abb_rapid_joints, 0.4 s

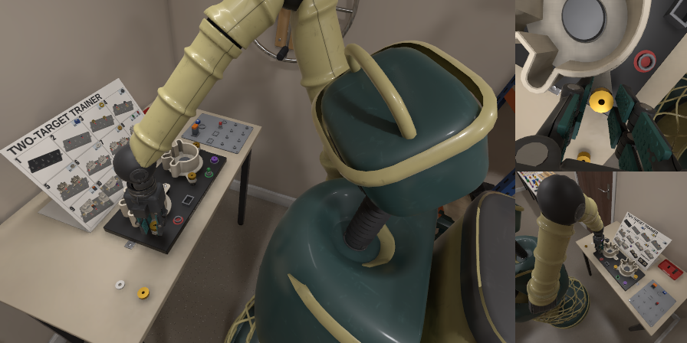R joints 153 0 40 123 -28 -39 120, 516 72 78, 0 0 -100, -88 -48 0, 30. Torso joints 421. Base. Camera 101 324 737, 31 -64 -70, -85 -51 9
MoveAbsJ [153.1,0.4,40.0,122.8,-27.7,-39.5,120.0], vmax, fine, tool0;
g_MoveTo 30.2;
Set_torso [420.5];
Set_base [0.0,0.0,0.0];

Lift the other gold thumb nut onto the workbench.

MoveAbsJ [159.2,-7.7,34.0,122.8,-9.2,-35.9,149.1], vmax, fine, tool0;
Set_base [0.1,0.1,0.0];
